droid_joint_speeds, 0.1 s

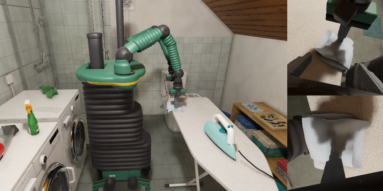R joints -29 58 -11 106 -146 -19 79, 443 -63 906, 0 1 -100, 100 1 0, 0. L joints 36 63 38 112 9 21 -111, 450 60 983, 1 -62 -79, -100 -1 0, 110. Torso joints 820. Base. Camera 117 -1337 1524, 5 92 -38, 100 -6 0

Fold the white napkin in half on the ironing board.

[0.00, 0.02, 0.00, -0.01, 0.01, 0.01, -0.01, 1.00, 0.01, 0.00, 0.00, 0.01, 0.00, 0.00, 0.00, 0.00, 0.000, 0.000, 0.000, 0.00]
